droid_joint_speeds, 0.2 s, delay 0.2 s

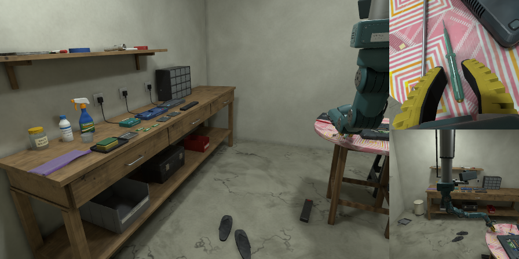R joints -10 15 34 41 -19 -55 30, 615 -15 21, 61 -16 -78, -25 -97 0, 26. Torso joints 189. Base. Camera -1019 182 574, 83 45 -33, 46 -89 -5

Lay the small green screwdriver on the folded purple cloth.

[0.00, 0.00, 0.00, 0.00, 0.00, 0.01, 0.00, 0.73, 0.000, 0.000, 0.000, 0.00]
